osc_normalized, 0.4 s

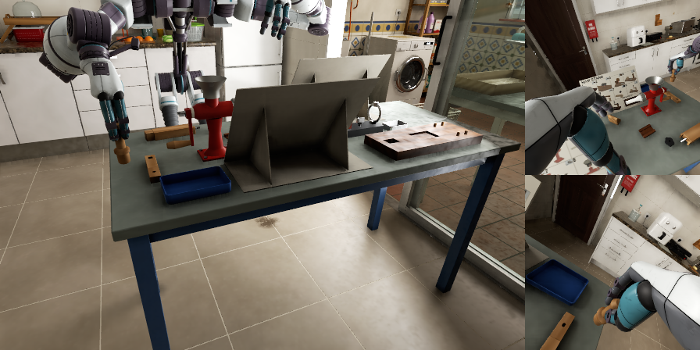R 943 -339 944, 0 0 -100, 100 0 0, 10, tips 22 43 153, 33 70 154, 9 75 155. L 570 230 1130, 0 -34 -94, -100 1 0, 113, tips 22 9 153, 34 -124 155, 9 -124 155. Base. Camera 1776 -312 1230, -81 35 -47, 39 92 1

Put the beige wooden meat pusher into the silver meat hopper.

[-0.006, 0.007, 0.242, 0.000, 0.000, 0.000, 1.00, -0.003, -0.010, 0.003, 0.000, 0.000, 0.000, -0.003, 0.006, 0.000, 0.000, 0.000, 0.000, 0.000, 0.000, 0.000, -0.89, 0.000, 0.000, 0.000, 0.000, 0.000, 0.000, 0.000, 0.000, 0.000, 0.000, 0.000, 0.000]
